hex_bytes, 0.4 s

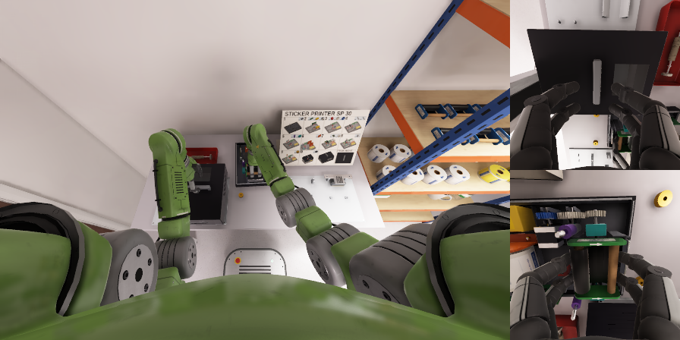R 1 750 440, 0 100 0, 6 0 -100, 61, tips 18 -38 146, 18 39 146, -18 39 146, -18 -39 146. L -252 640 309, 0 100 0, 0 0 100, 46, tips 18 31 147, 18 -31 147, -18 -31 146, -18 31 147. Base. Head 0 60. Camera 827, 0 87 50, 100 0 0

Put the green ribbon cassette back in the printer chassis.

8007FF7F78008008007E18006F283080096E85680096F85680068F856800800800800800800A1E800800800800800800800800800800800800800800800800800
